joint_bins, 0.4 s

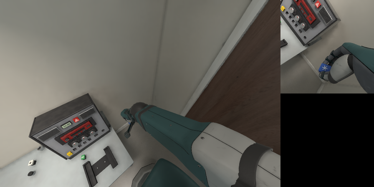R joints -78 1 124 24 -15, 144 435 374, 13 -12 -98, 0 99 -12, 18, tips 14 30 124, 21 64 125, 4 64 124. Torso joints 708. Base. Head 42 48. Camera -2 225 899, 50 45 -74, 67 -74 0

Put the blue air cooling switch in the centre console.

128 128 128 128 128 9 128 128 128 128 128 128 128 128 128 128 197 135 173 128 128
